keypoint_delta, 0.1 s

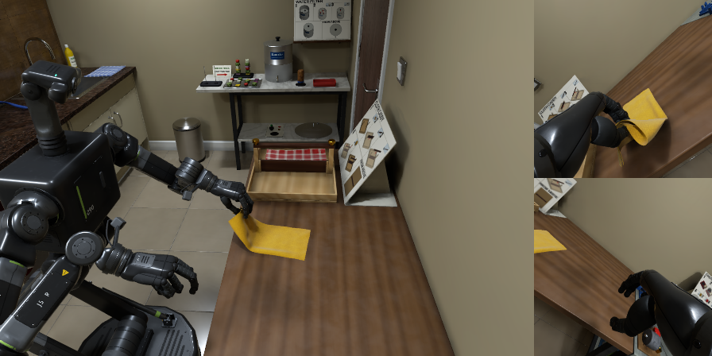R -227 650 563, 34 94 0, 94 -34 -1, 47, tips 15 15 125, 24 78 126, 7 78 126, -10 40 66, -21 39 59. L -109 735 942, 35 94 -2, -92 34 19, 0, tips 16 -43 122, 23 -55 125, 6 -55 124, -10 -43 56, -22 -42 51. Base. Camera 833, -2 54 84, 100 4 0

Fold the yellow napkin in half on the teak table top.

R497499501t500500500i500500500m500500500r500501500l500500500 L497499501501500499501500499t501494498i499503498m500504498r500500500l500500500 B506499500
